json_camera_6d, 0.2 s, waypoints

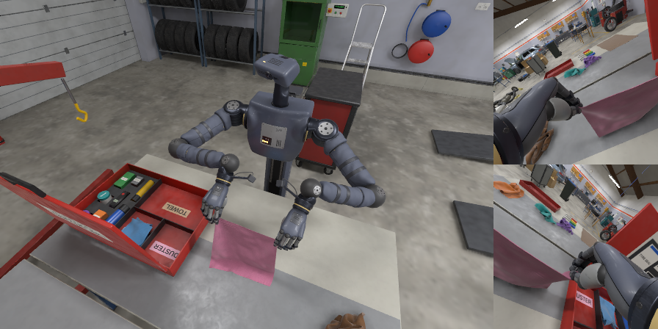R -114 210 875, -13 89 43, -37 36 -86, 0, tips 15 44 122, 21 55 124, 4 54 125, -12 51 121, -28 54 109. L 109 275 807, -32 82 48, 37 -36 86, 0, tips 13 -44 125, 21 -51 126, 4 -49 126, -13 -47 122, -28 -49 109. Base. Camera 982, 1 -74 -67
{"right": {"position": [-0.114, 0.210, 0.875], "rotation": [0.921, 0.270, -0.282, -0.368, 0.361, -0.857], "gripper": 0.000, "thumb": [0.015, 0.044, 0.122], "index": [0.021, 0.055, 0.124], "middle": [0.004, 0.054, 0.125], "ring": [-0.012, 0.051, 0.121], "little": [-0.028, 0.054, 0.109]}, "left": {"position": [0.109, 0.275, 0.807], "rotation": [-0.875, -0.447, 0.187, 0.368, -0.363, 0.856], "gripper": 0.000, "thumb": [0.013, -0.044, 0.125], "index": [0.021, -0.051, 0.126], "middle": [0.004, -0.049, 0.126], "ring": [-0.013, -0.047, 0.122], "little": [-0.028, -0.049, 0.109]}, "base": [0.000, 0.000, 0.000]}

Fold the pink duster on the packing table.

{"right": {"position": [-0.108, 0.212, 0.898], "rotation": [0.921, 0.270, -0.282, -0.368, 0.362, -0.856], "gripper": 0.000, "thumb": [0.016, 0.047, 0.122], "index": [0.021, 0.053, 0.123], "middle": [0.004, 0.055, 0.124], "ring": [-0.012, 0.051, 0.121], "little": [-0.028, 0.054, 0.109]}, "left": {"position": [0.116, 0.276, 0.829], "rotation": [-0.875, -0.447, 0.187, 0.370, -0.365, 0.855], "gripper": 0.000, "thumb": [0.017, -0.064, 0.117], "index": [0.020, -0.038, 0.120], "middle": [0.005, -0.042, 0.123], "ring": [-0.013, -0.047, 0.122], "little": [-0.028, -0.049, 0.109]}, "base": [0.000, 0.000, 0.000]}
